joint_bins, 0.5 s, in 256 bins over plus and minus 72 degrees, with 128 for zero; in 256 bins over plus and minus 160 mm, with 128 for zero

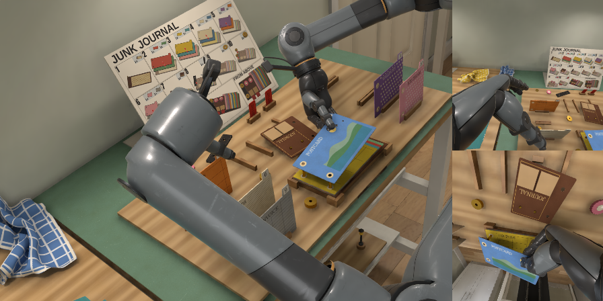R joints 71 49 -78 79 -51 89 -98, 436 -1 893, -77 62 -15, 4 -20 -98, 0, tips 17 39 123, 24 50 125, 6 50 124, -13 49 121. L joints 11 74 25 91 -82 87 -154, 503 377 1087, -2 -61 -79, -98 -12 12, 96, tips 17 13 122, 29 -106 123, 6 -107 125, -18 -107 121. Torso joints 557. Base. Camera 58 865 1581, 49 -63 -61, -84 -52 -14

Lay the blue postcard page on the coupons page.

128 127 128 127 128 128 128 1 128 128 128 128 128 128 128 128 128 128 128 128 128 128 128 128 128 128 128 255 128 128 128 128 128 128 128 128 128 128 128 128 128 128 128 128
